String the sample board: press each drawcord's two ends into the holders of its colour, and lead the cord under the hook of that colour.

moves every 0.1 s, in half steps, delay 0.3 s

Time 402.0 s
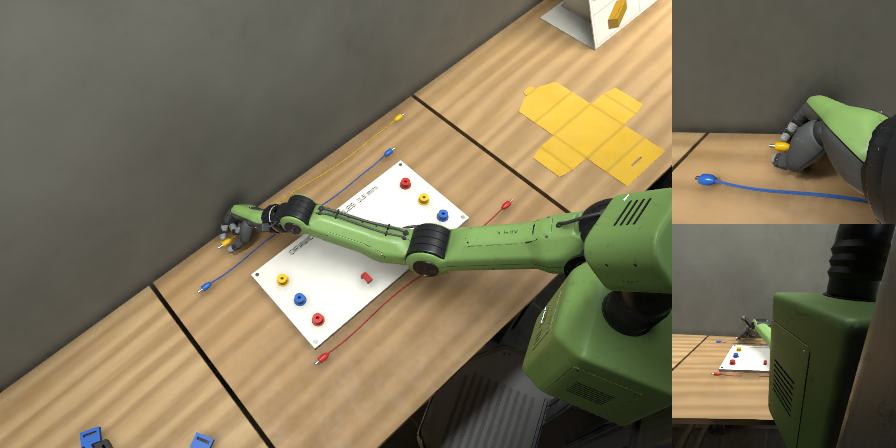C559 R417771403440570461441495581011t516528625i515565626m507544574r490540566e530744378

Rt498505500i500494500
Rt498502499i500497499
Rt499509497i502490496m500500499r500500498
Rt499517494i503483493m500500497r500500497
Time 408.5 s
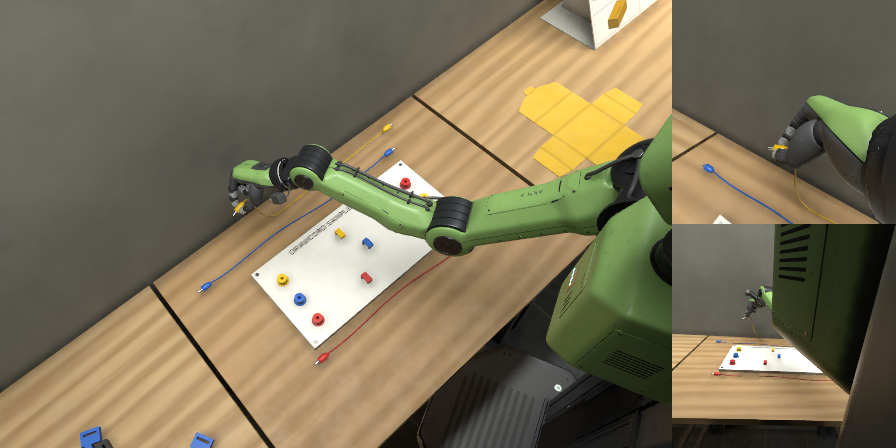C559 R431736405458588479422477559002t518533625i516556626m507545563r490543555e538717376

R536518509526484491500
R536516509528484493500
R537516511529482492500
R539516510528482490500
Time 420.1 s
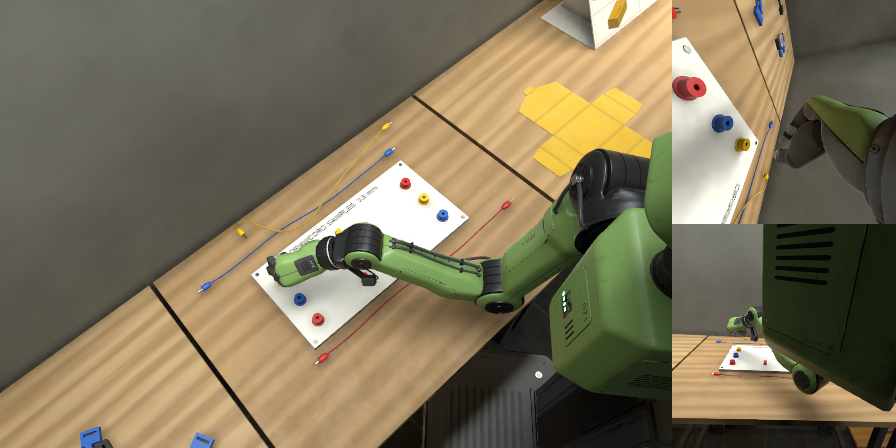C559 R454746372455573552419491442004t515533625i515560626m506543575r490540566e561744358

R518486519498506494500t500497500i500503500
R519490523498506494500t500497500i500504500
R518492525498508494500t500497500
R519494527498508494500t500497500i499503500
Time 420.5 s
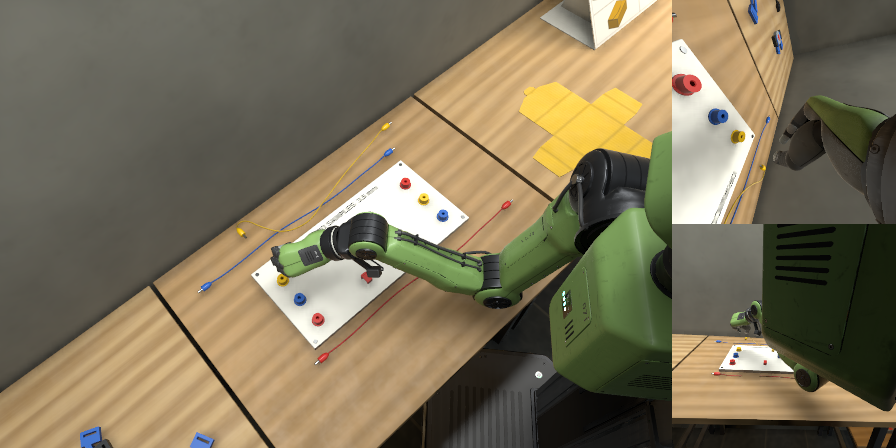C559 R456742375457574552417492444008t515530624i515562626m506543575r490540566e561744360

R520498531497510493500
R522502534496512491500
R523504538497514493500i500501500
R522508541497514493500
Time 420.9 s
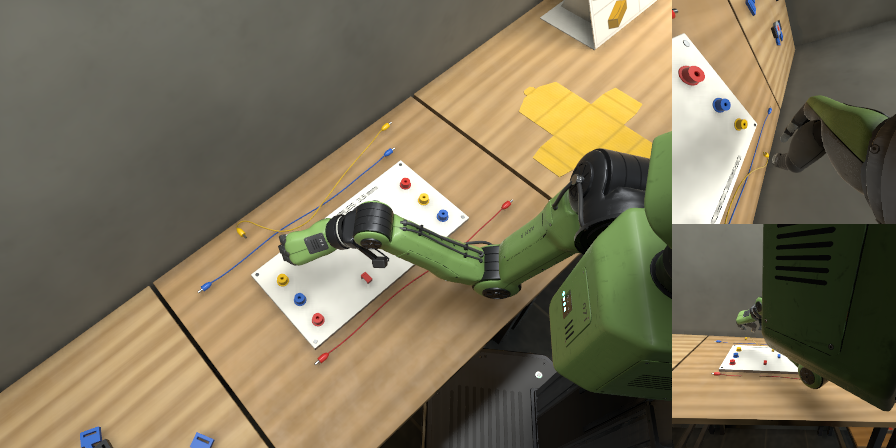C559 R461741381464576554414495449013t515527624i515566626m506543575r490540566e561744365

R524512545496516491500
R525512548496518491500
R526514552496520491500
R528516556496522491500
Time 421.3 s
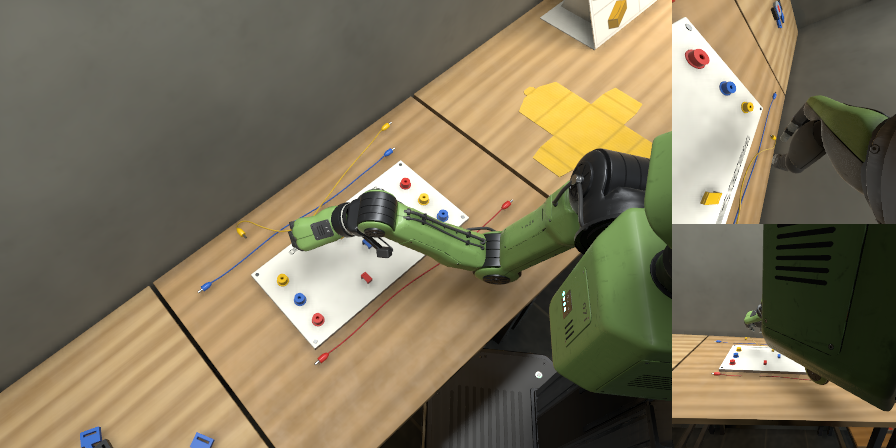C559 R466743389474580555409499459014t515526624i515567626m506543575r490540566e563743372

R529516559499522492500
R531514565499524492500
R533514569499526492500
R532516573500528494500
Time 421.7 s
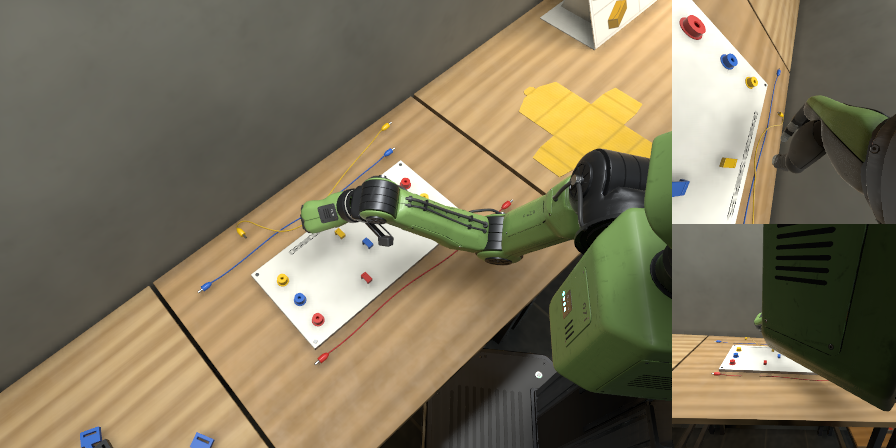C559 R473747403490582556403505475014t515526624i515567626m506543575r490540566e566741384

R534514577500530496500
R537510580500532496500
R538508582502532495500
R539504586503532497500
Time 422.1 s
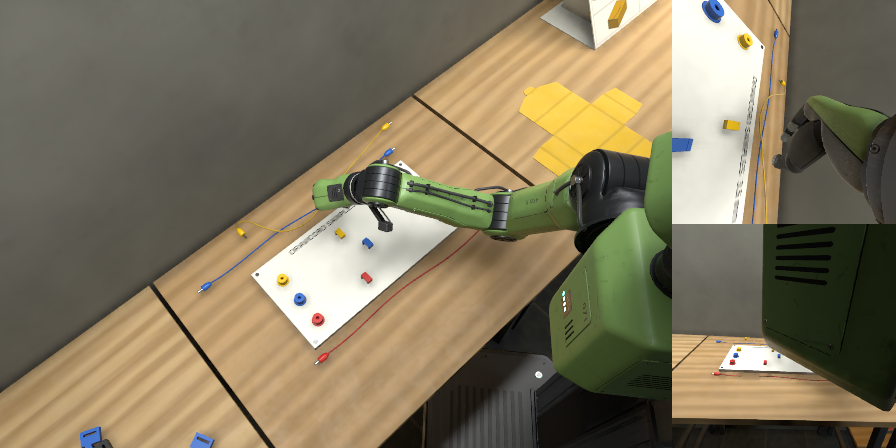C559 R479750417504583556401509493014t515526624i515567626m506543575r490540566e569739393

R540500587506534500500
R541496591507534502500
R544494592507534502500
R543488591510534503500
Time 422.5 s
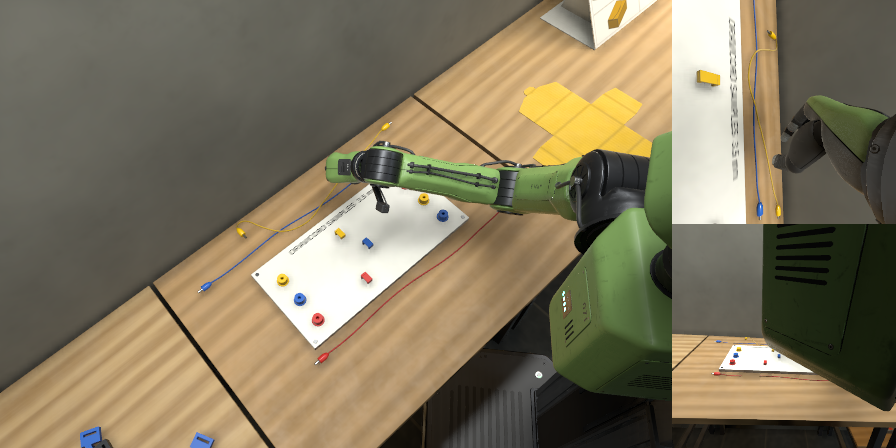C559 R488751435520582554402512518014t515526624i515567626m506543575r490540566e573733405

R545484590510532505500
R545478590511532506500
R544474588511532506500
R544468586514530508500
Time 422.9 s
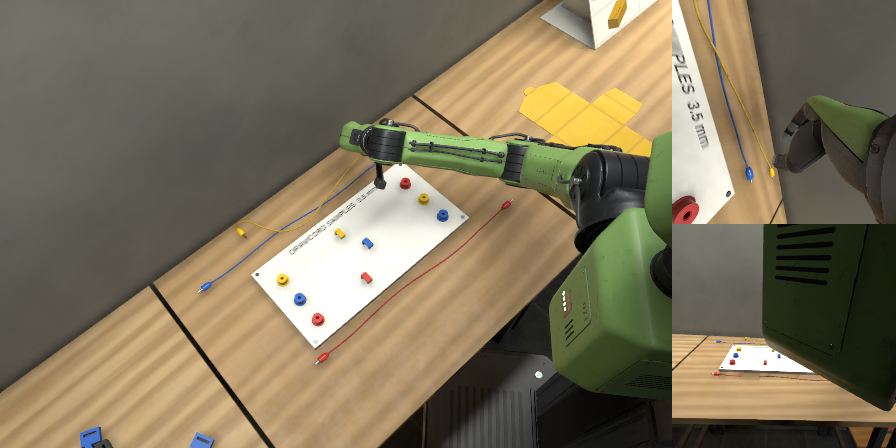C559 R498750455532579552410508543014t515526624i515567626m506543575r490540566e578725416

R541466579514526508500
R525478548508516505500
R510492515503506501500
hold
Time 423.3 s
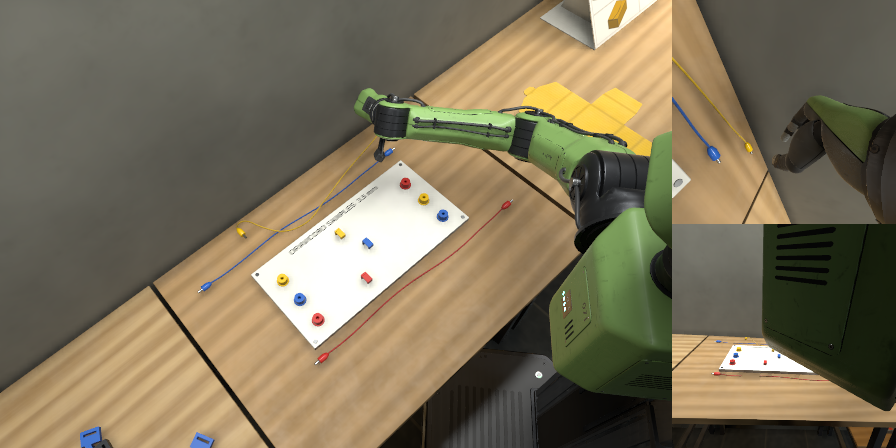C559 R509743476540577550424497565014t515526624i515567626m506543575r490540566e583713427

hold
hold
hold
R500504500
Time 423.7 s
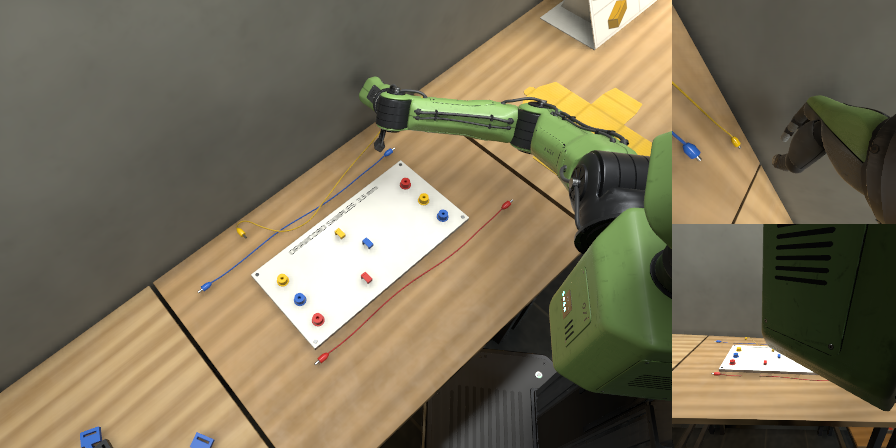C559 R510742478541576550426496567014t515526624i515567626m506543575r490540566e583712428

R499516498e500516500
R499532498e500534500
R500544500e500544500
R498552501e501546497
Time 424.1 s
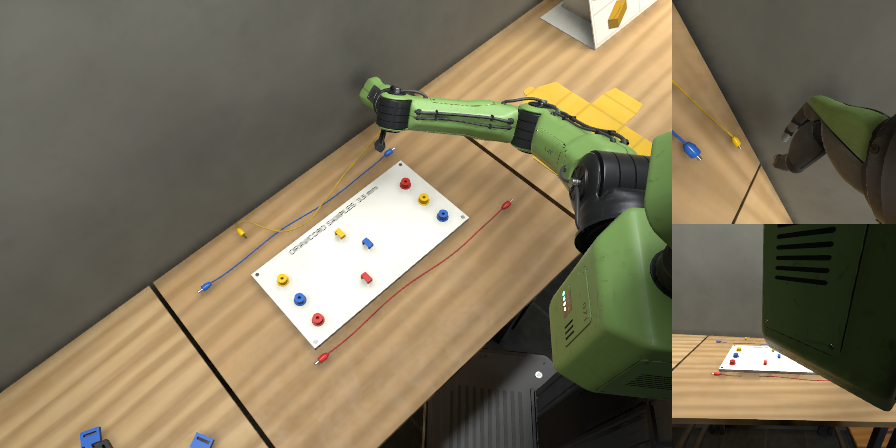C559 R510743479541576550426496567014t515526624i515567626m506543575r490540566e583712428

R497552499e501546497
R499548498e500546500
R499544498e500544500
R500534500e499540503
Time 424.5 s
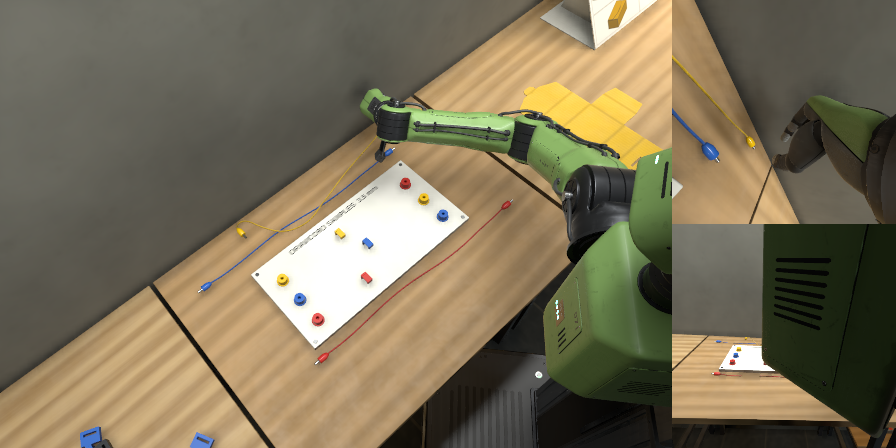C559 R510753479541576550426496567014t515526624i515567626m506543575r490540566e584721428

R498520501e499528503
hold
hold
hold
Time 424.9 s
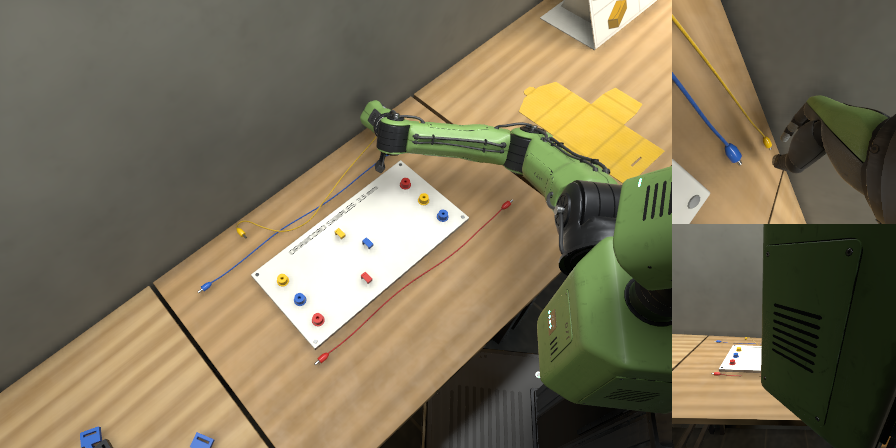C559 R510762479541576550426496567014t515526624i515567626m506543575r490540566e583732428

hold
hold
R500506506
R499510513498502501500
R498514518
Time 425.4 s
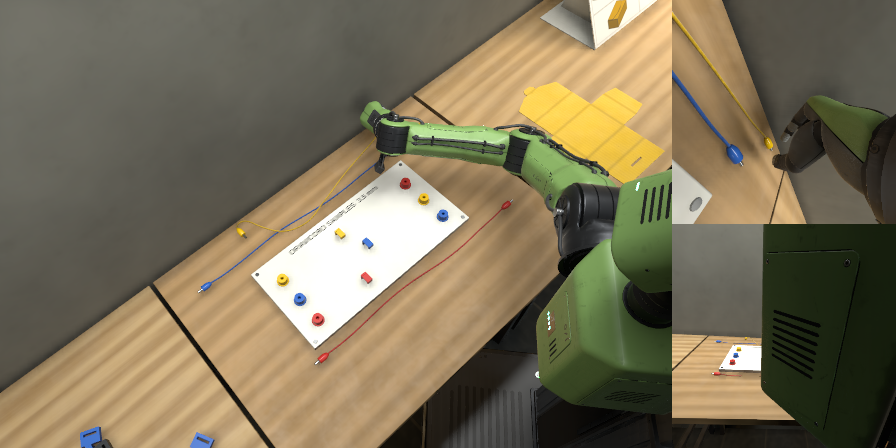C559 R510762479541576550426496567014t515526624i515567626m506543575r490540566e583732428

R498516518498502501500
R500514517498502501500
R499514515498502501500
R499514509498502501500
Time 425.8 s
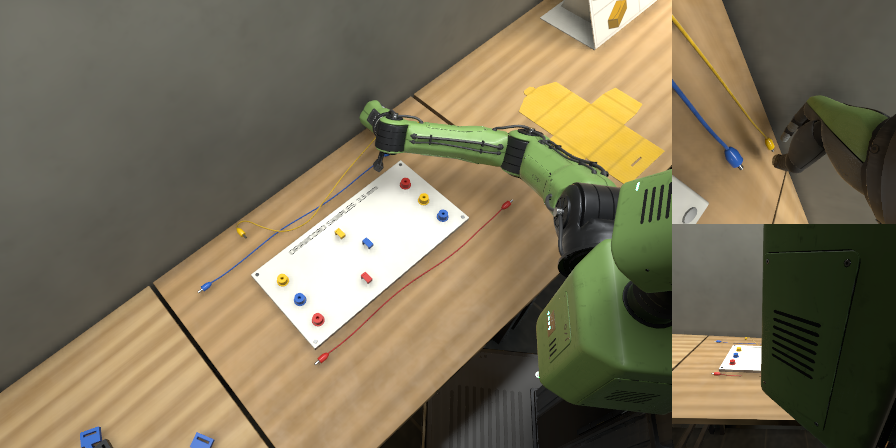C559 R510764481541577549426496568014t515526624i515567626m506543575r490540566e582732428

R499516503498500501500
R500516500498500501500
R502512499
R502508499499500503500
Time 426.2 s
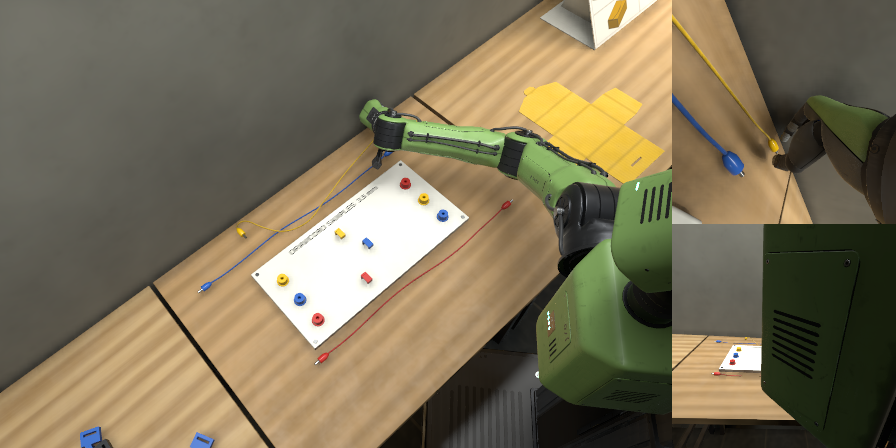C559 R510768484542578547428498569014t515526624i515567626m506543575r490540566e581733427

R500508500
hold
hold
Rt502500500
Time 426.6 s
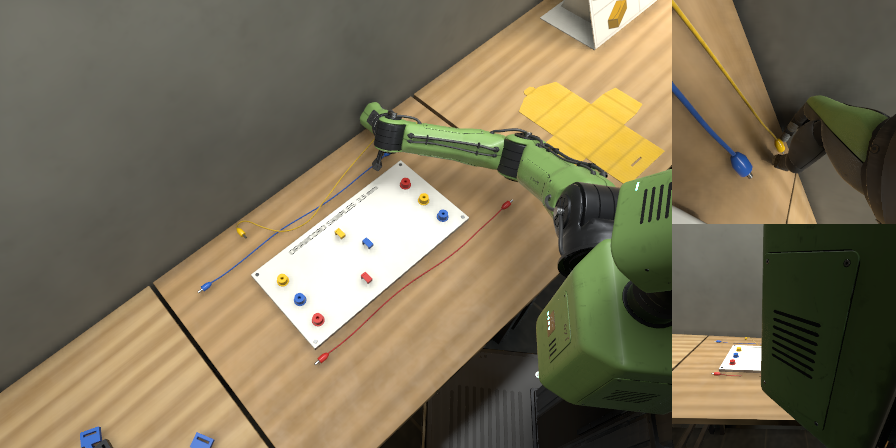C559 R510770484541579546428498569014t515526624i515567626m506543575r490540566e581734426

hold
Rt502505500i500495500
Ri500494500
Rt501505500i500494500
R500500500t502505500i501493500
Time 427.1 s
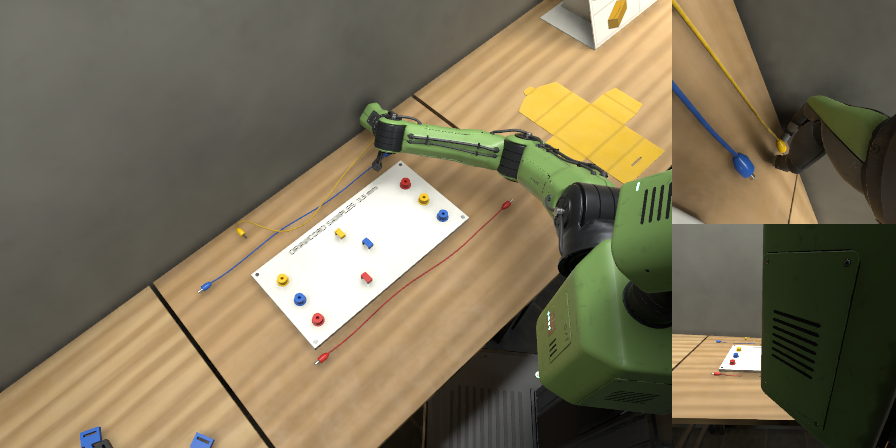C559 R510770484541579546428498569014t514526624i515567626m506543575r490540566e581734426

Rt502505500i501494500
Rt502505500i501493500
Rt501501500
Rt501506498i501492497m500500499r500500499
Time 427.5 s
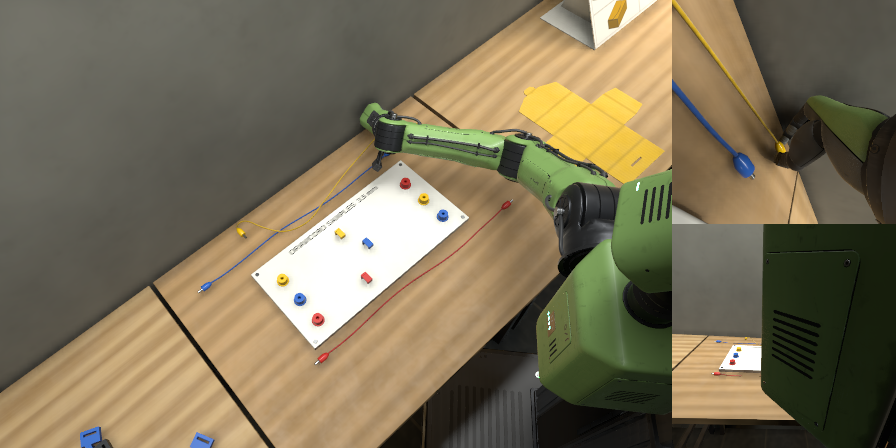C559 R510770484541579546428498569005t514531624i516559626m506543575r490540566e581734426

Rt502511496i502488494m500500497r500500497
Rt502514496i502487495
Rt501509497i501493497m500500497r500500497
Rt502507498i501495498m500500497r500500497
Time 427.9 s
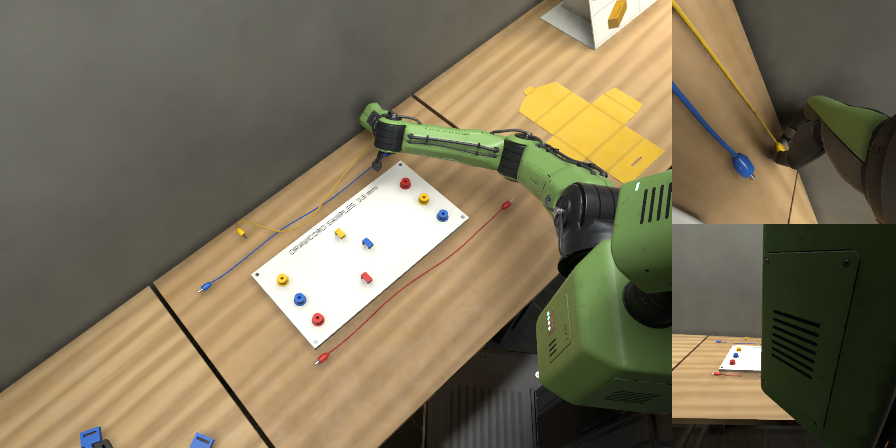C559 R510770484541579546428497569003t514532624i516556626m506543574r490540565e581734426

R502494499i501494498m500500497
R501488497502500499500m500500497r500500497
R504482494502500499500t501507498m500500497r500501498
R508480493504502499500
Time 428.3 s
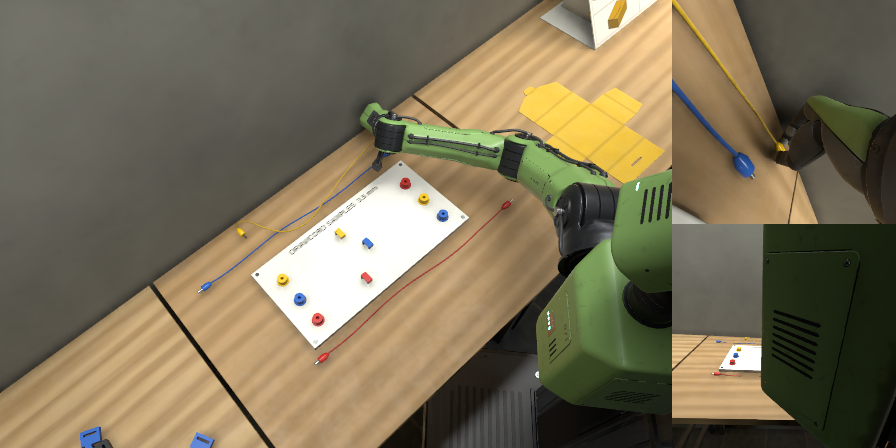C559 R510770484541579546428497569003t514532624i516556625m506544570r490540561e581734426

R514478492506504498500m500500497r500501499
R519476493506504498500
R525476493508504499500
R531476492511504500500
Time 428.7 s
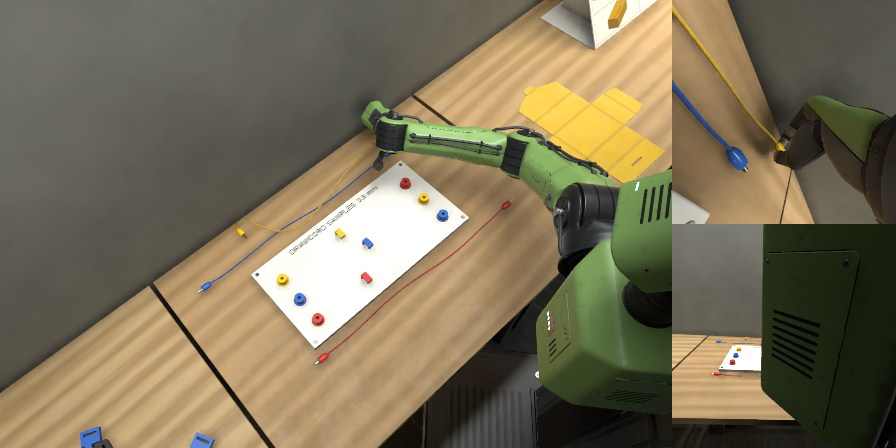C559 R511767483542577547428496570003t515532624i516556626m506544567r490541559e582733427

R537476490513504499500
R540478487513502499500
R542482482513502499500
R540484476513500499500
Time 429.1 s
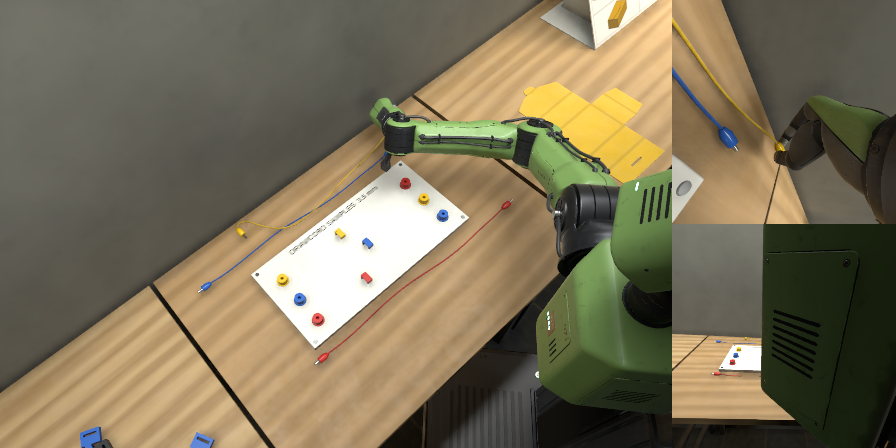C559 R519761481544573552430491571003t515532624i516556626m506544565r490542558e590726432

R538488470511498500500t500508498m500501500
R537492467511496500500t500509498i501491497m500501499r500501499
R531498463509494501500t501511497i502490496r500501498
R528502461505492502500t501512497i502488496m500500498
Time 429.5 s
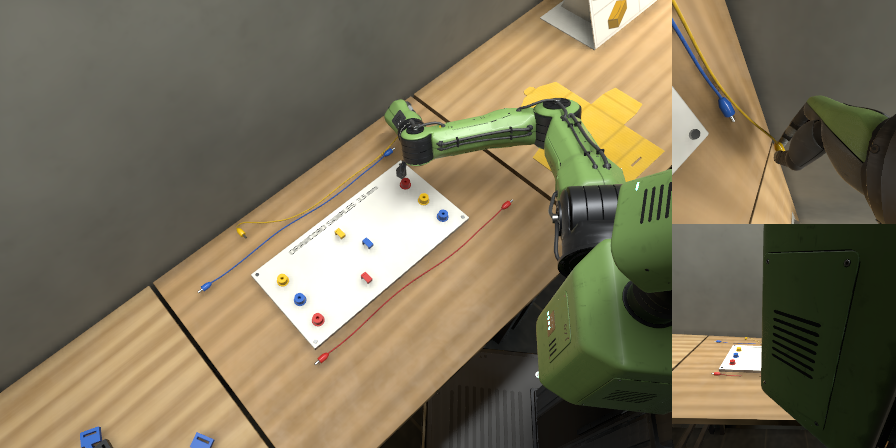C559 R527757476543568559430484570003t515532624i516556626m506544565r490542558e598715437

R522506464503492501500t501513496i502487495
R518506468500494500500t502515496i502486495
R509504479
Rt502510497i502490497r500501499
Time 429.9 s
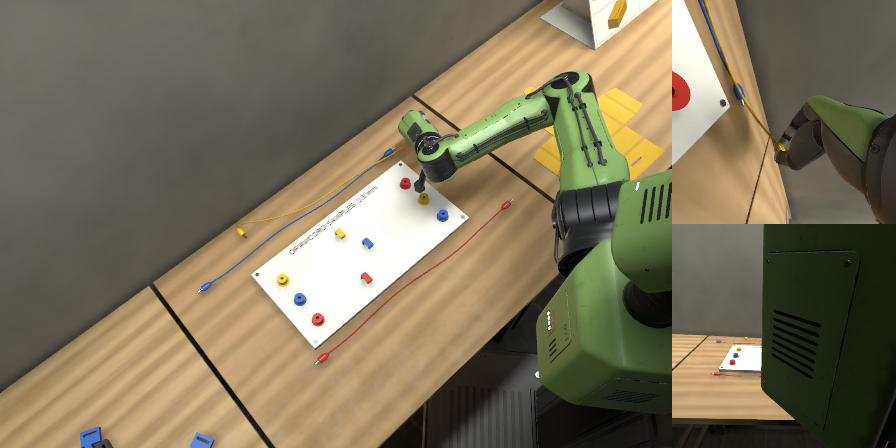C559 R534757468538565565426479564003t514532624i516556625m506545563r490543557e600702440

R500502500t501506498i501494498
Rm500500501r500500501
hold
Rr500499502
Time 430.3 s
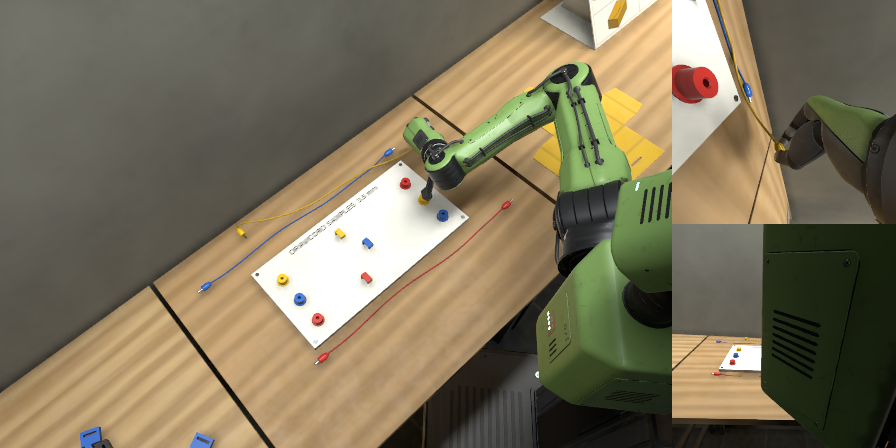C559 R535757465538566565425480563003t514533624i516556626m506545563r490543556e600701441

hold
R500494500
R500484500e498482501
R500472500e500470500
R502462499e500460500
